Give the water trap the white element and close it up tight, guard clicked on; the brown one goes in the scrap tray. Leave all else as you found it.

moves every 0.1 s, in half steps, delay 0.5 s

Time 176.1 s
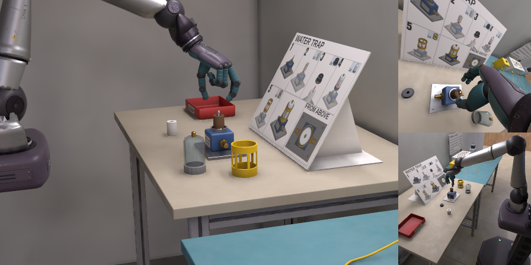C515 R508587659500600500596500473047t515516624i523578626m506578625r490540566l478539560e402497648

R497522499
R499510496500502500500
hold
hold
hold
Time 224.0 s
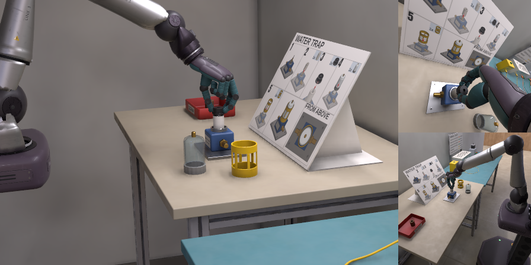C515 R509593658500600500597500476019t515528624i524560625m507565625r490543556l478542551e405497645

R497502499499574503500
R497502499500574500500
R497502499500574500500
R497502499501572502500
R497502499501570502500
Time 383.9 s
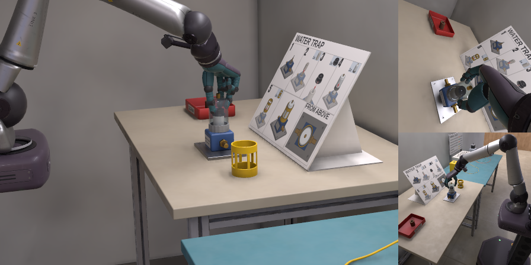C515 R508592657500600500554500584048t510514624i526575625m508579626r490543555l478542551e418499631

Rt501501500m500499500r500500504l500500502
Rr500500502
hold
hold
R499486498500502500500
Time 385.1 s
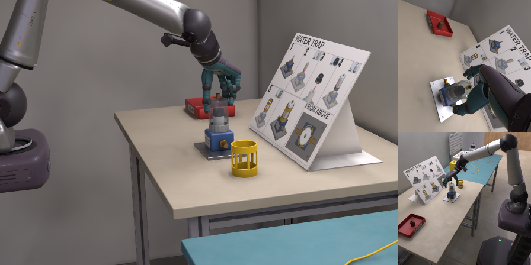C515 R508590657500600500556500583082t515498624i524596625m507595625r490540566l478539559e417499631

R505456479500522500500
R508464471500530500500
R510482460500534500500
R513494455500536500500
R514502448500538500500
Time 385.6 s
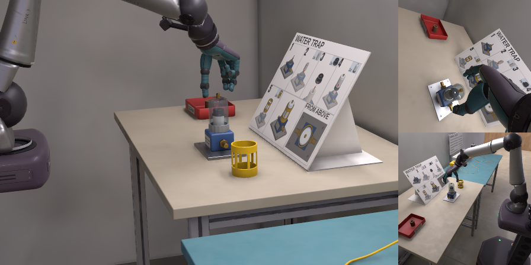C515 R508580657500600500561500579082t515498624i524596625m507595625r490540566l478539559e411497631

R516504447500540500500
R516506445500542500500
R514506446499542498500
R513506444499542498500
R515506443499542498500
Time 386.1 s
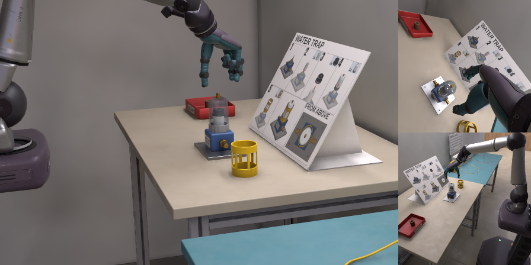C515 R510574650500600500577500564082t515498624i524596625m507595625r490540566l478539559e407495631

R515508443500542500500
R516508445500542500500e508504522
R515508443498542501500
R515508443498542501500
R515510443500542500500
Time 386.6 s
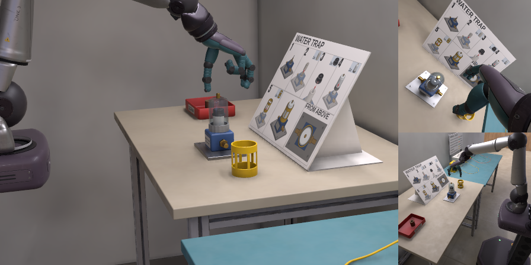C515 R514575638500600500593500536082t515498624i524596625m507595625r490540566l478539559e406495631

R515514443499540498500
R513522448499538498500
R512532453498536501500
R509544462498532501500
R506552472500526500500
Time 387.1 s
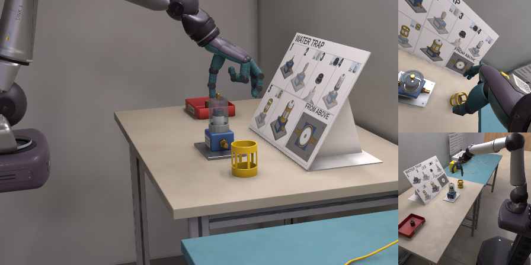C515 R517577626500600500600500503082t515498624i524596625m507595625r490540566l478539559e408496636

R504556482500518500500
R503556486500514500500
R502552489499512498500
R499548492
R498542494500504500500
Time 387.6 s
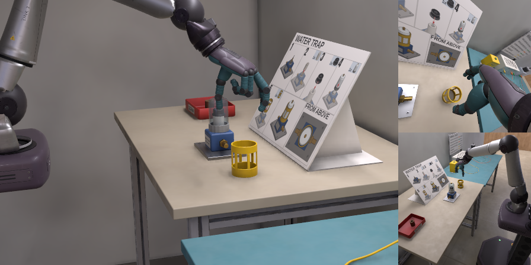C515 R520583615500600500597500474082t515498624i524596625m507595625r490540566l478539559e414499641

R499538496500502500500
R499534496
R499532496
hold
R499510498
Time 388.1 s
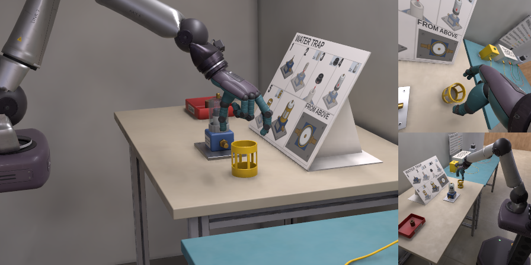C515 R521596611500600500593500463082t515498624i524596625m507595625r490540566l478539559e420503645

hold
hold
hold
Rt500507500i500493500m500495500
R497498499
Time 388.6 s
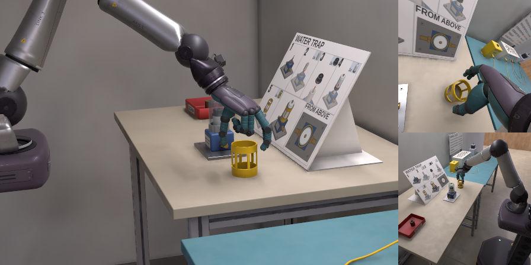C515 R521604611500600500593500462082t515498624i524596625m507595625r490540566l478539559e424505645

Rt500507500i500494500m500495500
Rt500506500i500494500m500495500
Rt500506500i500494500m500495500
Rt500506500i500494500m500495500
Rt500505500i500494500m500495500
Rt500505500i500494500m500495500
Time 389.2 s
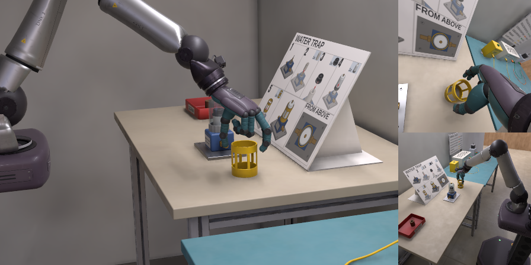C515 R521604611500600500593500462073t515503624i524591625m507592625r490540566l478539559e424505645

Rt500504500i500495500m500495500
Rt500499500i500501500m500495500
Rt500500501i500499500m499500500
Rt501515499i499493500m500494499r500500499l501500499
Rt502531494i499485498m500488497r500500497l501500497
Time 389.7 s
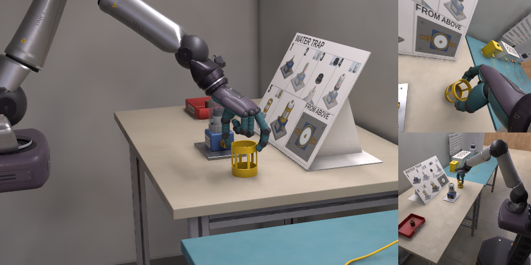C515 R521604611500600500593500462057t515511624i524582625m507585625r490540566l478539559e424505645

Rt503540489i498480497m500482495
Ri498480496m499482495r500500497
Rt503539488i498478495m499479494r500500497l501500498
Rl501501498
Rr500500497l500501498
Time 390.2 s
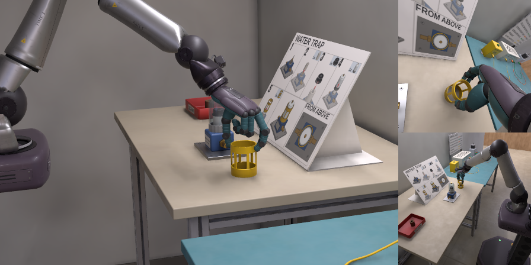C515 R521604611500600500593500462052t515513625i524580625m506581625r490540566l479539559e424505645

Rr500500497l500500498
hold
Ri498479496r500501497l500501498
hold
hold
R497488499
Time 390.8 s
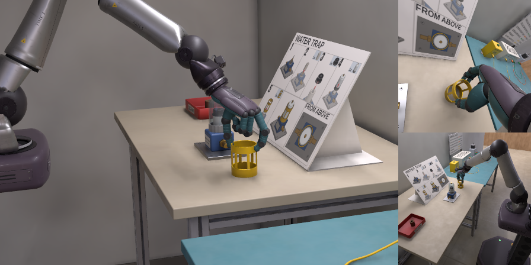C515 R521604611500600500593500462050t515515624i524579625m506580625r490540560l479540554e424505645

R497476499r499501499l500501499
R497464499
R499460498
R499456498r500502499
R497452499
R497446499
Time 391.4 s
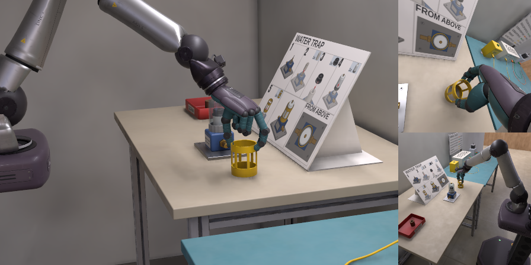C515 R521603611500600500593500462050t515515624i524579625m506580625r490541557l479541552e424505645

R497444499
R497442499
R497440503
R495438510
R492438518
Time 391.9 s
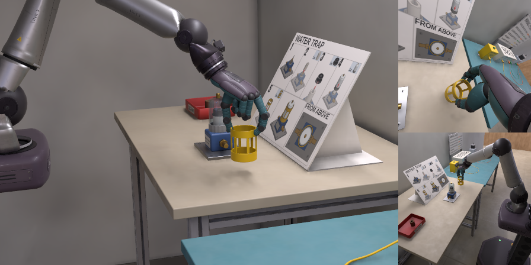C515 R521594611500600500593500462050t515515624i524579625m506580625r490543556l478542551e420503645

R492438529
R489440534e471494513
R488442537
R484444538
R485444540
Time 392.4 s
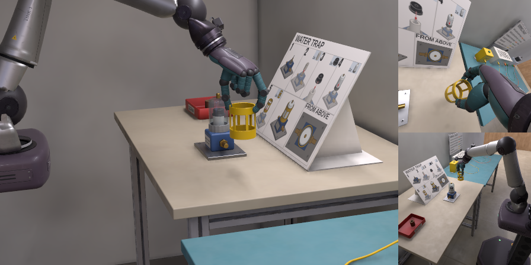C515 R521580612500600500593500462050t515515624i524579625m506580625r490543556l478542551e414500644

R484446542
R480458550
R480468559
R479482563
R480492565
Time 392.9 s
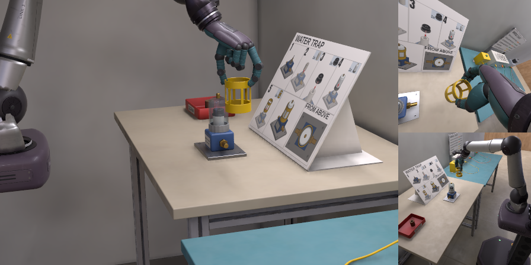C515 R518567620500600500593500462050t515515624i524579625m506580625r490543556l478542551e407498646

R479496563
R476498562
R478498560
R481498556
R482498554
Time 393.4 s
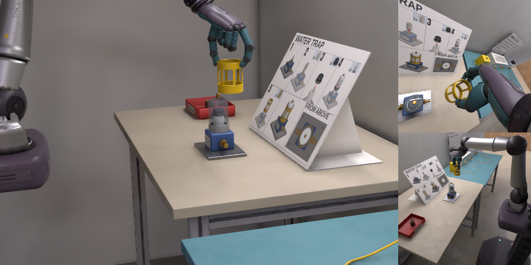C515 R515560633500600500593500462050t515515624i524579625m506580625r490543556l478542551e401497648

R483500551
R483506547
R487514539
R491524527e498508524
R495532515e502508523
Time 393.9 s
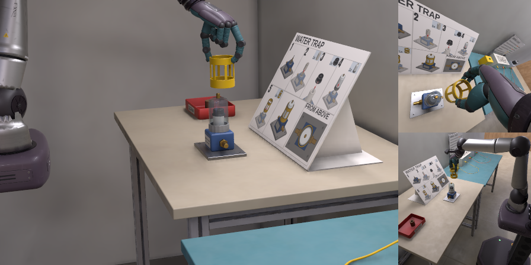C515 R511559647500600500593500462050t515515624i524579625m506580625r490543556l478542551e396497650

R498534505
R499532498
R499522496t502539488i497478495m500480494
hold
hold
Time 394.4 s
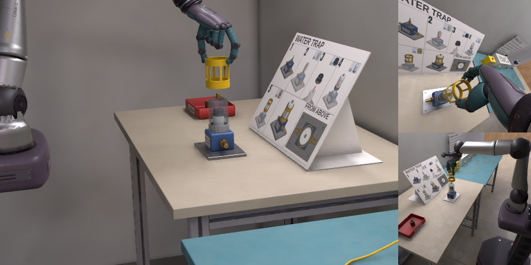C515 R508563657500600500593500462050t515515624i524579625m506580625r490543556l478542551e394498654

hold
hold
hold
R499498496
hold
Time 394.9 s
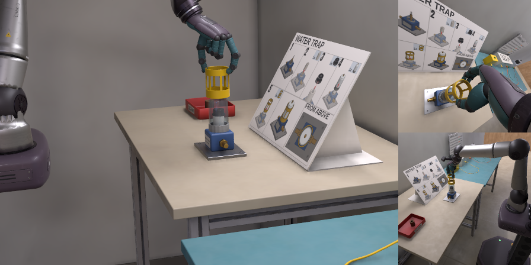C515 R508568657500600500593500462050t514515624i524579625m506580625r490543556l478542551e395499656

R500498496
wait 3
R498504501
R497508503
R496514501
R497518499t504539489m500480495
R497522499
R499524498
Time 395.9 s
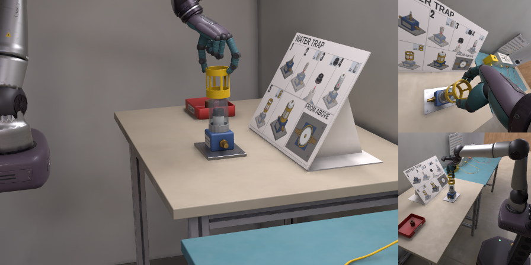C515 R508568657500600500593500462050t514515624i524579625m506580625r490543556l478542551e395499656

R499526498
R499526496
R499526496
R499528496
R499528498
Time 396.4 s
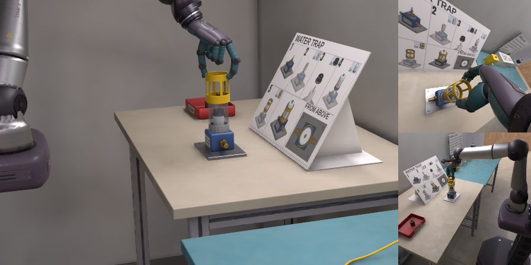C515 R508572658500600500593500462050t514515624i524579625m506580625r490543556l478542551e395499657

R499526498t505539488i497478496
R499522498
R499520496
R497518497
R497516499
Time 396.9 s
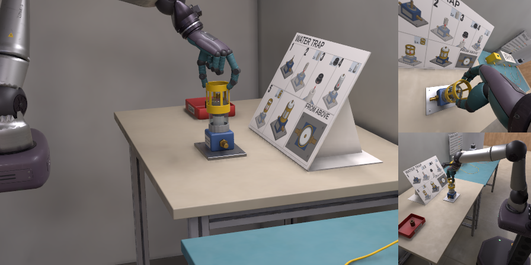C515 R508578657500600500593500462050t514514624i524579625m506580625r490543556l478542551e397500659

R497510499
hold
hold
hold
R499500496
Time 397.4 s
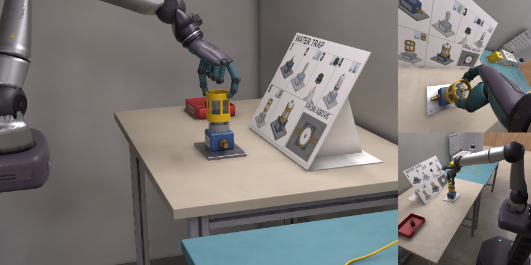C515 R508584657500600500593500462050t516514624i523579625m506580625r490543556l478542551e398501661

R500502496
R500504496
R500506496
R499506496t502539488
R499508498
R497508499
R497510499
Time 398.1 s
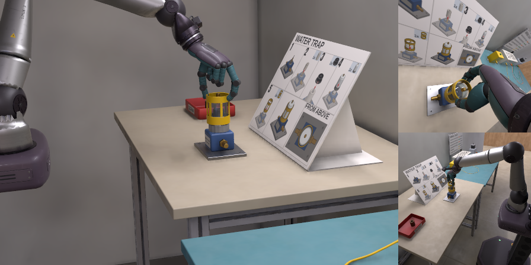C515 R508585657500600500593500462050t516514624i523579625m506580625r490543556l478542551e398502662

R497508499
R499508498
R499508498
R499510496
R499508496
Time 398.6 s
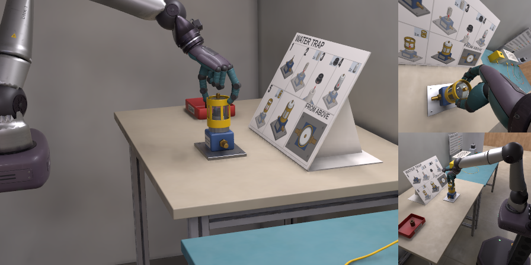C515 R508587657500600500593500462050t515514624i523579625m506580625r490543556l478542551e399502662

R499508496
R499506498
R499504498
hold
R499504496
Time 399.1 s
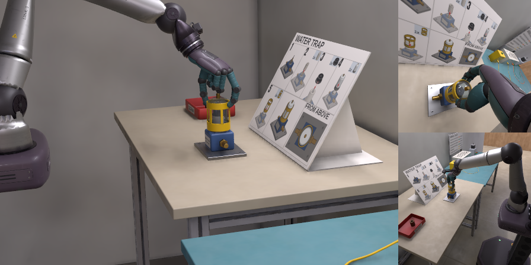C515 R508589657500600500593500462050t515514624i523579625m506580625r490543556l478542551e400503663

hold
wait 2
R499504496
R499506498
hold
R497508497
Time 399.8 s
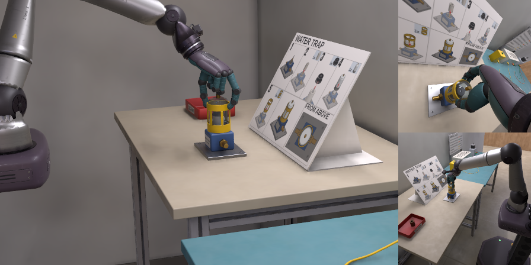C515 R509590657500600500593500462050t515514624i523578625m506579625r490543556l478542551e400503663

hold
R497510497
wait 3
R497508499
R497504499
R497502499
R497500497
R497498497
R497496497
hold
hold
R497494497
hold
hold
R499498496t500521497i499489499m500490498
R499500496t500499500i500499500m500499500
Rt500498500i500502500m500502500
Rt500496500i500504500m500504500
R497500499t500490500i500510500m500510500r500499502l500499501
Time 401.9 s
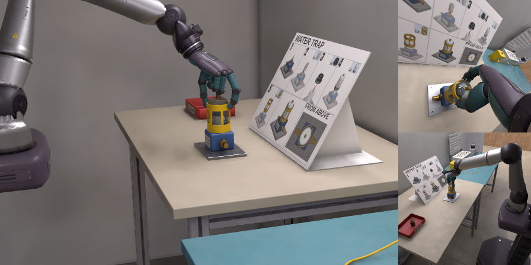C515 R508590657500600500593500462050t515514624i523579626m506580626r490543556l478542551e400503663

Rt500478499i500524499m500522499r500500504l501498505
Rt500483499i500516499m500516499r500499504l500499503
Rt500491499i500508499m500508499r500497504l501498504
Rt500501500r500497504l501498503
Rr500500504l501498503
Rr500501504l500499502
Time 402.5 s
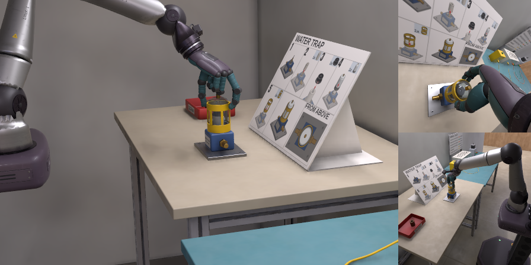C515 R508590657500600500593500462066t515506625i523587626m506587626r490543557l478541552e400503663

Rr500500502l500500502
Rr500500502
Rr500499501
Rl500501501
hold
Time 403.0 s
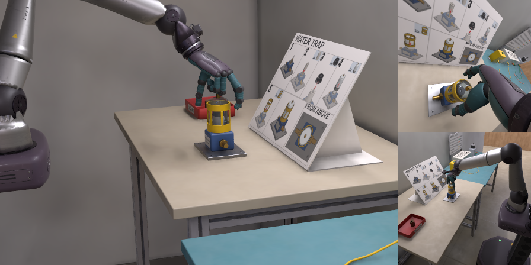C515 R508590658500600500593500462091t515494624i523600625m506599625r490541563l479538557e400503663

hold
R499486496t500493499i500505500m500507501
R499472496
R499454498i500505499m500506500
R499446498
R499440498
R497438499
R488434502
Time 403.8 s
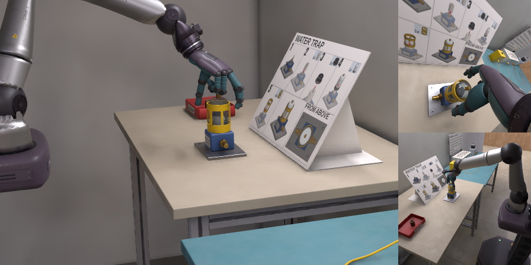C515 R508589657500600500593500462096t515491624i523602625m506603626r490540566l478539560e400503663

R475434503500498500500
R457442505500496500500
R443454509500492500500
R431468511500492500500
R428476512500492500500
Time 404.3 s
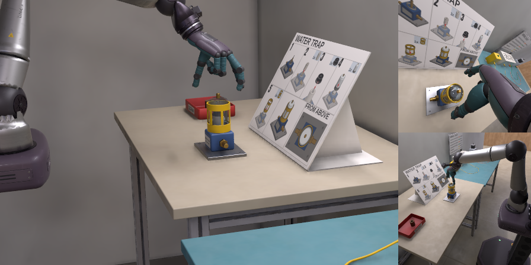C515 R508577658500600500593500462096t515488623i523606624m506607625r490540566l478539560e397500659

R428482514501492502500
R432484513501492502500
R438486511501492502500
R444486510499492503500
R452488508
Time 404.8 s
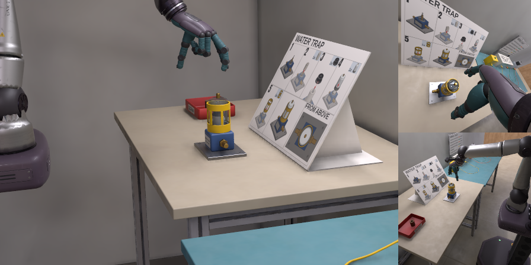C515 R497566660501600500594499466096t515488623i523606624m506607625r490540566l478539560e387495649

R460488507500496500500
R474492504
R487494500500498500500
hold
hold
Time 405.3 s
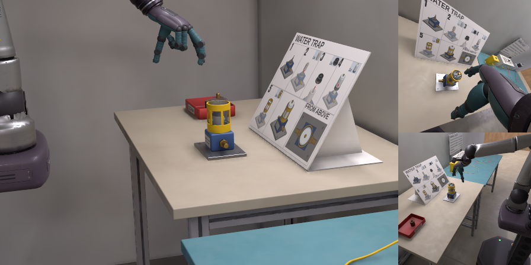C515 R483562664500600500596500472096t515488623i523606624m506607625r490540566l478539560e381491626

hold
R499500498
hold
hold
hold
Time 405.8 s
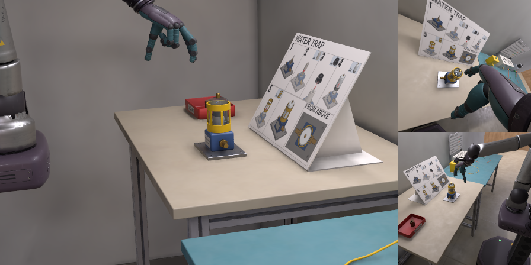C515 R479561665500600500596500474096t515488623i523606624m506607625r490540566l478539560e386492612

hold
hold
hold
hold
hold
hold
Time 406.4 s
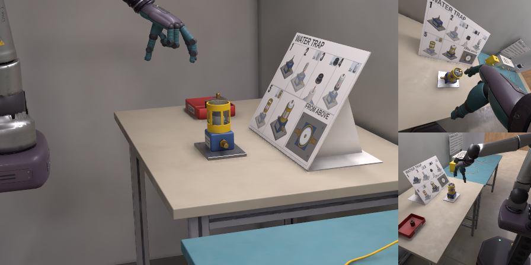C515 R479561665500600500596500474096t515488623i523606624m506607625r490540566l478539560e385492613

hold
hold
hold
hold
hold
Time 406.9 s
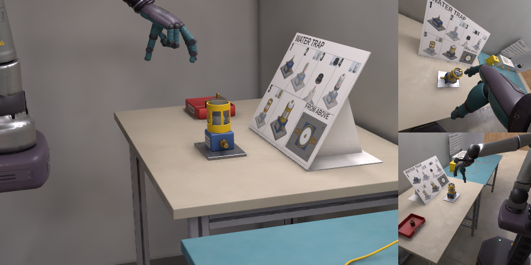C515 R479561665500600500596500474096t515488623i523606624m506607625r490540566l478539560e385492613

hold
hold
hold
hold
hold
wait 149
done
